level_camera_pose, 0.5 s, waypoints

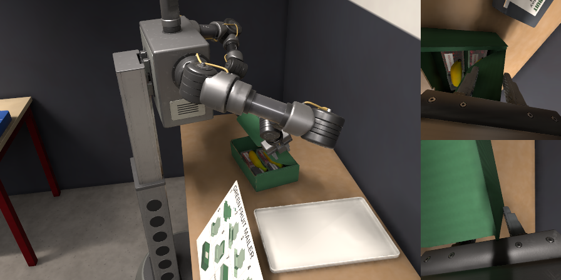R 239 889 1238, 31 85 43, 85 -45 27, 47. L 157 889 1489, 50 85 -17, 85 -45 28, 47. Base. Camera 1835, -3 55 84, 100 5 0
R560722560531585543585455527047 L539722622550585483585455528047 B500500500

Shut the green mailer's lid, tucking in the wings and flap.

R558726559530585542586456527046 L537726622549585483586456528046
